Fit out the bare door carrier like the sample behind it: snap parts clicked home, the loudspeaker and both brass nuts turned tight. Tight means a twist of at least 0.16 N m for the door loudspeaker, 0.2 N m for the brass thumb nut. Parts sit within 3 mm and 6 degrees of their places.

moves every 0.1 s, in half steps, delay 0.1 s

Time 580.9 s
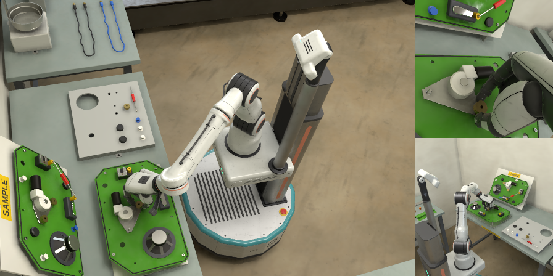C554 R469888450499600500411499546008t515546677i527586679m509564599r486558589l470558579e557798523

hold
Rt502498500i498501500
Rt500496500i499504500
Rt499496500i501504500
Rt493499500i507501500
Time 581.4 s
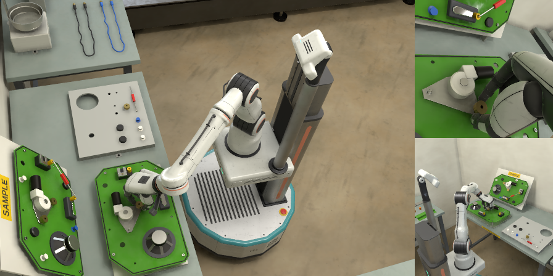C554 R469888450499600500411499546013t521542677i522590679m509564599r486558589l470558579e557798523

Rt487503500i513497500
Rt484508500i515493500
Rt488509499i510491499
Rt497509499i502491498
Rt506511499i496489497
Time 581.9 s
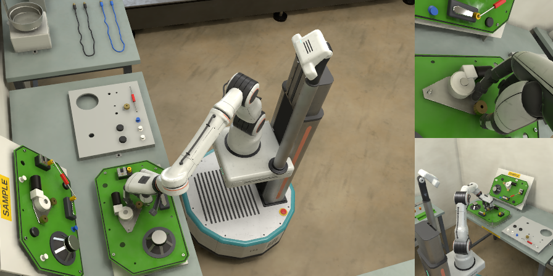C554 R469888450499600500411499546001t503550676i540581678m509564599r486558589l470558579e557798523

Rt510512499i494488497
Rt511507500i495492498
hold
Rt511506499i494493497
Rt512507498i494492496
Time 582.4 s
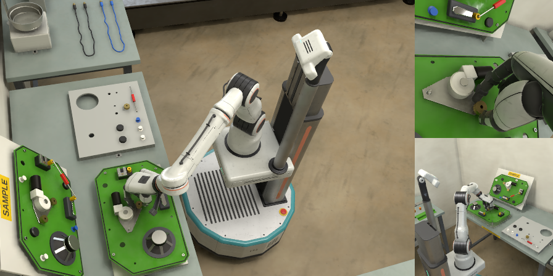C554 R469888450499600500411499546000t507551677i536580678m509564599r486558589l470558579e557798523

Rt513508497i493492496
Rt513509497i493491496
Rt513510497i494490496
Rt511512496i495489496
Rt510513496i497488496
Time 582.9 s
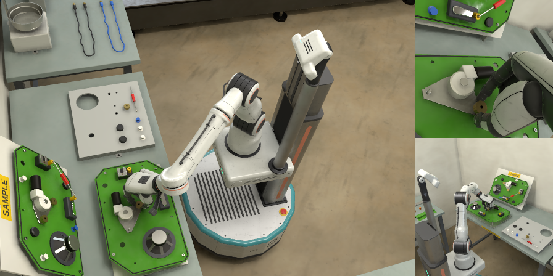C554 R469888450499600500411499546008t517545677i526586679m509564599r486558589l470558579e557798523

Rt503499499i497500499
Rt501496500i499503500
Rt500496500i500504500
Rt496498500i505502500
Rt489501500i511498500
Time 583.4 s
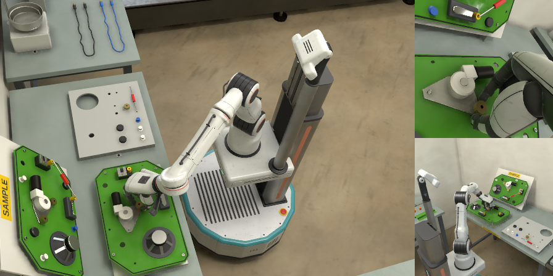C554 R469888450499600500411499546015t520541677i524591678m509564599r486558589l470558579e557798523

Rt484506500i515494500
Rt486509500i513492500
Rt494509499i506492499
Rt503510499i498490498
Rt509512499i494488497
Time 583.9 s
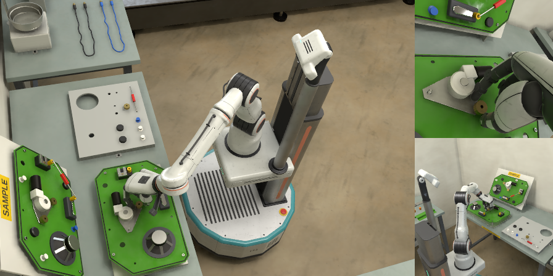C554 R469888450499600500411499546000t503551676i540581678m509564599r486558589l470558579e557798523

Rt511508500i494491498
hold
R502500502t511506499i495492497
Rt511507498i494492496
Rt512507498i493492496
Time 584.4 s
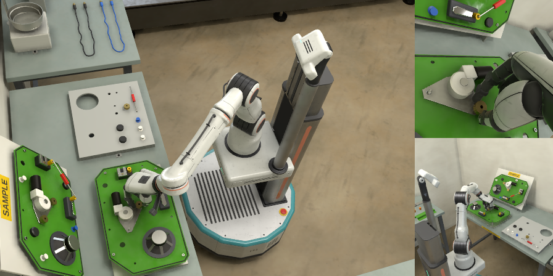C554 R469888450499600500411499546001t508550677i536581679m509564599r486558589l470558579e557798523

Rt513508497i493491496
Rt513510497i494490496
Rt512511496i494489495
Rt511512496i496488496
Rt504500499i496500499
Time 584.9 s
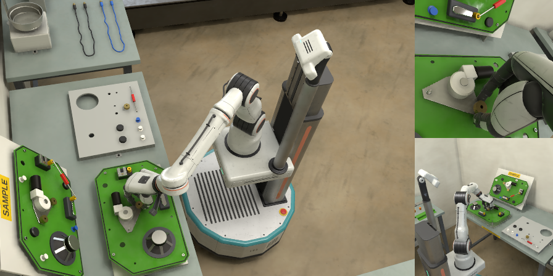C554 R469888450499600500411499546009t519545677i523587678m509564599r486558589l470558579e557798523

Rt502498500i499502500
Rt501496500i500503500
Rt498497500i502502500
Rt491499500i508500500
Rt485504500i514496500
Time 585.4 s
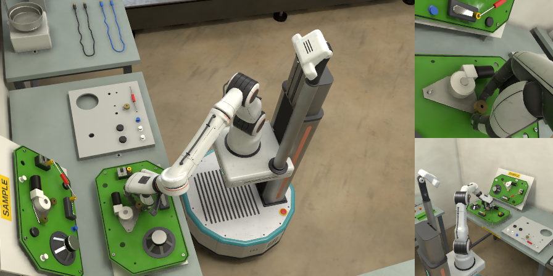C554 R469888450499600500411499546015t517541677i526591679m509564599r486558589l470558579e557798523

Rt484508500i514492500
Rt491509499i509491499
Rt500510499i501491498
Rt507511499i495489497
Rt510511499i494488497
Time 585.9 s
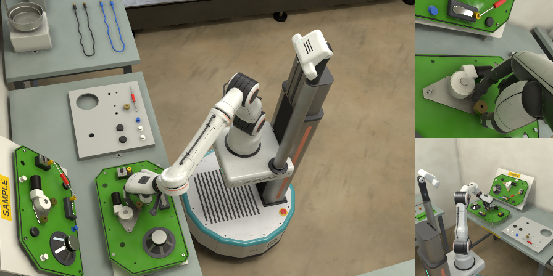C554 R469888450499600500411499546000t504553676i538580678m509564599r486558589l470558579e557798523

Rt510507500i495492498
Rt511506499i495492497
Rt511506499i494492497
Rt512507498i494492496
Rt512508498i493492496
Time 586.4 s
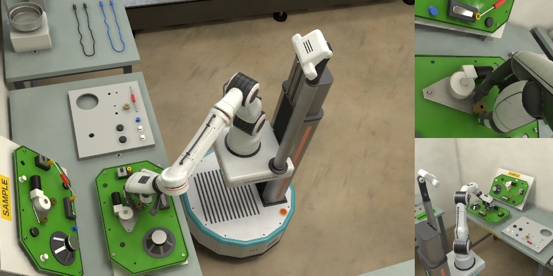C554 R469888450499600500411499546002t508549677i534582679m509564599r486558589l470558579e557798523

Rt513509497i493491496
Rt513510496i494489496
Ri495488496
Rt509513496
Rt502499500i498501500
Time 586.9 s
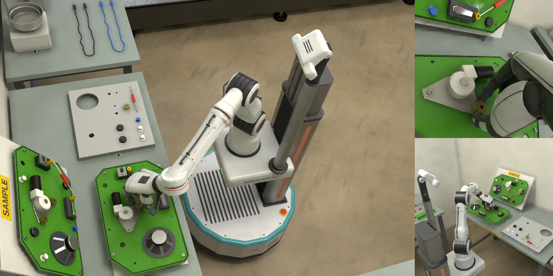C554 R469888450499600500411499546009t520545677i522587679m509564599r486558589l470558579e557798523

Rt501496500i500504500
Rt499496500
Rt494498499i505501499
Rt487502500i512497500
R500498502t484507500i515493500
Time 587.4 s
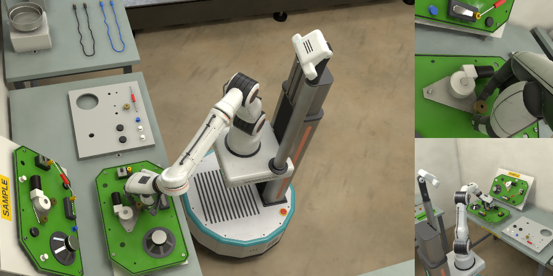C554 R469888450499600500411499546014t514542676i529590678m509564599r486558589l470558579e557798523

Rt487509500i512492500
Rt496509500i504492499
Rt505511499i498490498
Rt510512499i494488497
Rt511507500i495491498
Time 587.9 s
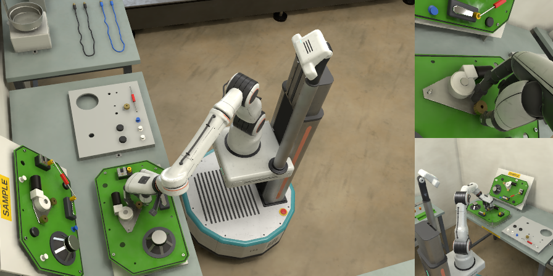C554 R469888450499600500411499546000t504553676i538579678m509564599r486558589l470558579e557798523

Rt511506499i495492497
Rt511507499i495493497
Rt511507498i494492496
Rt512508497i493492496
Rt513509497i493491496
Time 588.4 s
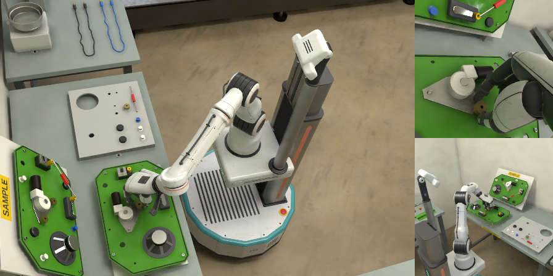C554 R469888450499600500411499546003t509549677i533583679m509564599r486558589l470558579e557798523

Rt513510497i493490496
Rt512511497
Rt511513496i497488496
Rt504500499i497500499
Rt502497499i498503499
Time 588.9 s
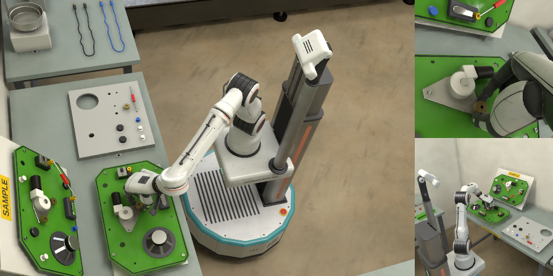C554 R469888450499600500411499546010t520544677i523588679m509564599r486558589l470558579e557798523

Rt500496500i499504500
Rt497497500i503502500
Rt490500500i509499500
Rt485505500i515495500
Rt485509500i514492500
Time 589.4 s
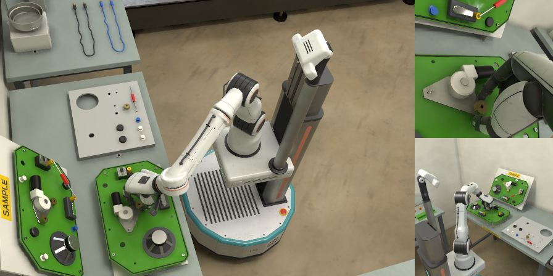C554 R469888450499600500411499546012t510542677i532589678m509564599r486558589l470558579e557798523

Rt492509500i508492500
Rt501510499i499491498
Rt508511499i494488497
Rt510511499i494488497
Rt511507500i496492498
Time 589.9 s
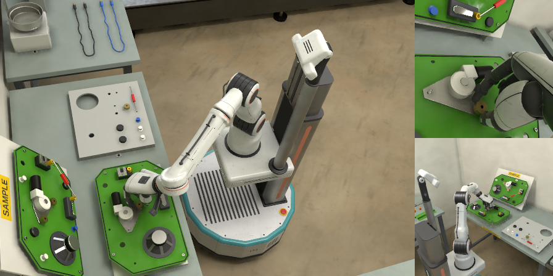C554 R469888449499600500411499546000t504552677i537579678m509564599r486558589l470558579e557798523

Rt511507499i495493497
Rt512507498i494493496
Rt512507498i493492496
Rt513508497i494491496
Rt513509497i494491496
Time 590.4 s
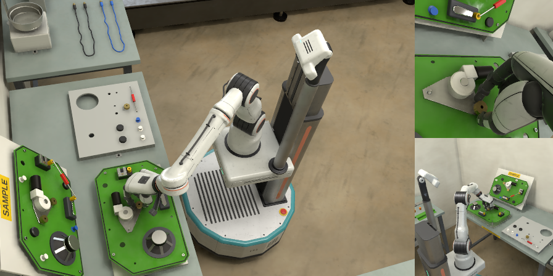C554 R469888450499600500411499546005t511547677i531584679m509564599r486558589l470558579e557798523

Rt512511496i494489496
Rt511512496i495489496
Rt509513496
Rt503498500i498501500
Rt501496500i500504500
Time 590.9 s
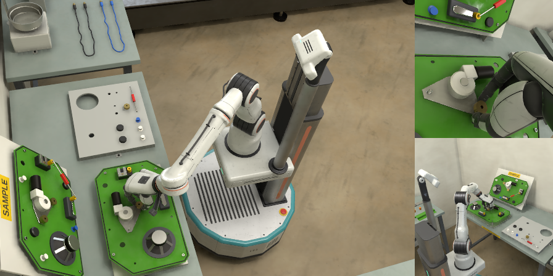C554 R469888450499600500411499546009t521545677i522587678m509564599r486558589l470558579e557798523

Rt498496500i501504500
Rt493498500i507501500
Rt486503500i513497500
Rt484508500i515492500
Rt489509500i511491499
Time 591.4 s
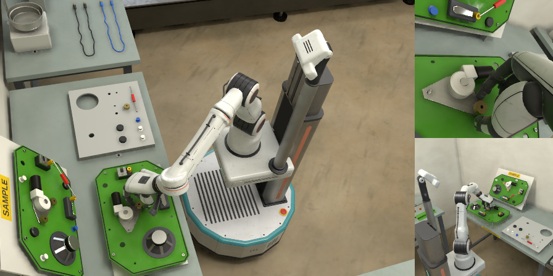C554 R469888450499600500411499546010t507544677i536587679m509564599r486558589l470558579e557798523

Rt498510500i503491499
Rt506511499i496490498
Rt510512499i493488497
Rt511507499i495492497
Ri495492497
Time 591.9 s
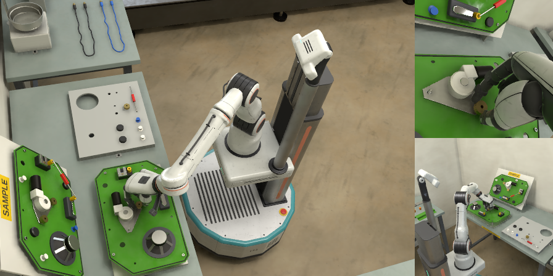C554 R469888449499600500411499546000t505552677i537579678m509564599r486558589l470558579e557798523

Rt512507499i495493497
Rt512507498i494493496
Rt512508497i493492496
Rt513509497i493491496
Rt512510496i493490496
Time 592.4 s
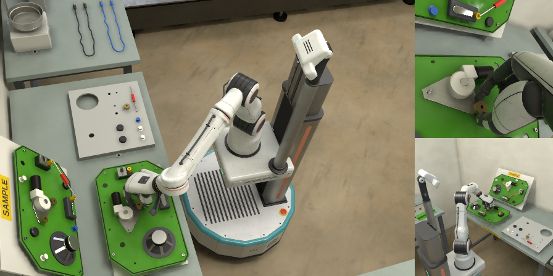C554 R469888450499600500411499546006t513547677i529585679m509564599r486558589l470558579e557798523

Rt512512496i495489496
Ri497488496
Rt503500500i498500500
Rt501496500i499503500
Rt500496500i500504500
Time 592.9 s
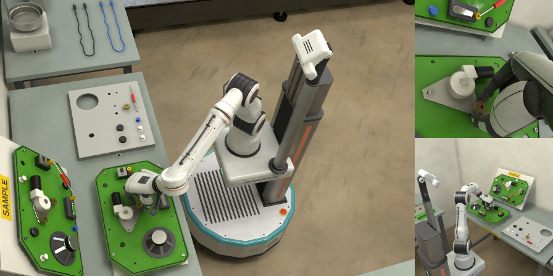C554 R469888450499600500411499546012t521543677i522589679m509564599r486558589l470558579e557798523

Rt496498499i504502499
Rt489501500i511498500
Rt484506500i515494500
Rt485509500i513492500
Rt494509499i506492499
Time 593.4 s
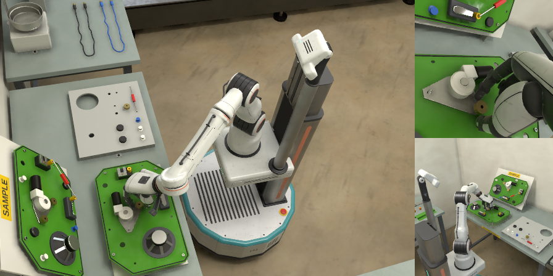C554 R469888450499600500411499546009t506544677i537587679m509564599r486558589l470558579e557798523

Rt503510499i498490498
Rt509512499i494488497
Rt511508500i494491498
Ri495492498
R502500502t511507499i495493497
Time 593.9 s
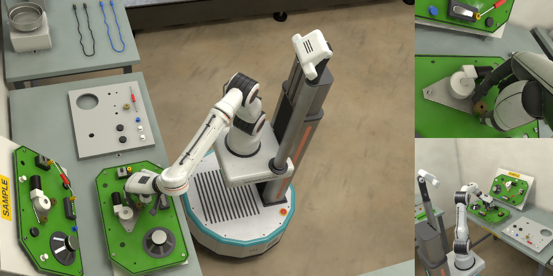C554 R469888450499600500411499546000t506552677i537580679m509564599r486558589l470558579e557798523

Rt511507498i494492496
Rt512507498i493492496
Rt513508497i493491496
Rt513510497i494490496
Rt512511496i495489496
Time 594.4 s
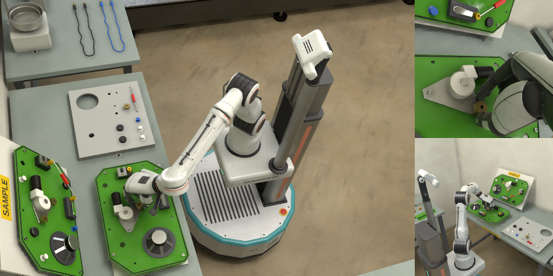C554 R469888450499600500411499546007t513547677i529586679m509564599r486558589l470558579e557798523

Rt510512496i496488496
Rt504500499i496500499
Rt502498500i499502500
Rt501496500i500504500
Rt498497500i502502500
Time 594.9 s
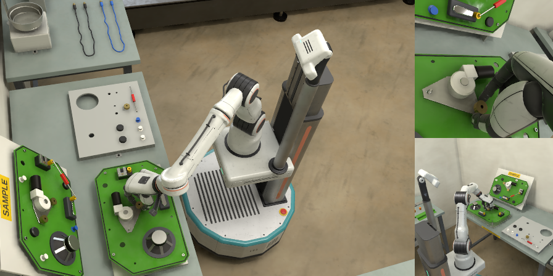C554 R469889450499600500411499546012t520543677i522589679m509564599r486558589l470558579e557798523

Rt492499500i508500500
Rt486504500i514496500
Rt484508500i515492500
Rt490509500i509489499
Rt499510499i501485497
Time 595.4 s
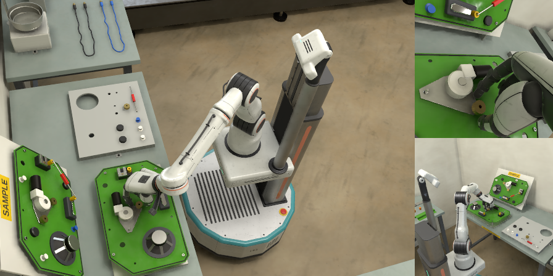C554 R469889451500600501412499547010t504546677i538592680m509564599r486558589l470558579e556798523

Rt508511499i496481495
Rt510512498i494479494
Rt509505500i494482495
Rt510504500
Rt511504499i494483494
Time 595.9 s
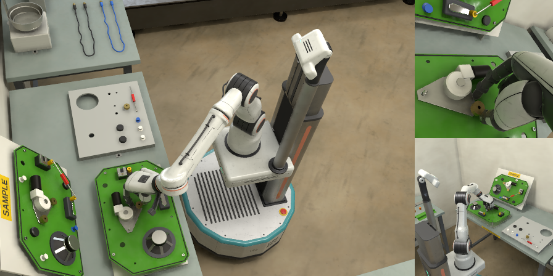C554 R469889451499600502412498548000t506555676i537589681m509564599r486558589l470558579e556798522

Rt512504498i493484494
Rt514504498i493485494
Rt515504498i494487495
Rt515505499i495488496
Rt516506498i496488496
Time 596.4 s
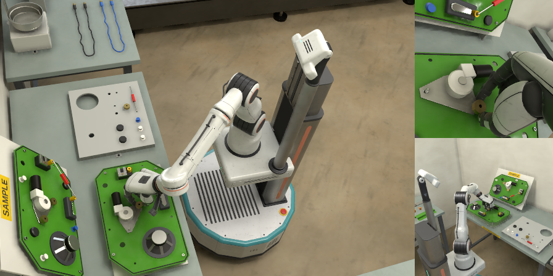C554 R469889451500600501411499546003t510551675i526586678m509564599r486558589l470558579e557798523

Rt515508498i498488496
Rt510506499i500490497
Rt507499500i500497499
Rt506493501i500503500
Rt506493501i500504500
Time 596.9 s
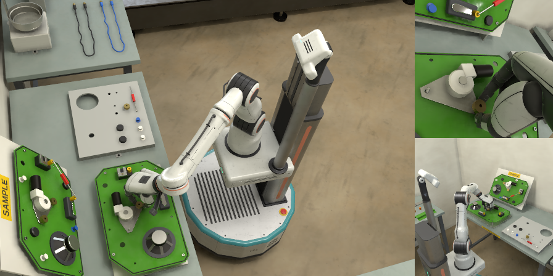C554 R470889450500600501411499546009t516545676i522588679m509564599r486558589l470558579e557798523

hold
hold
hold
hold
Rm500499502r500500501
Rt500501500m499498506r500499504l500498504
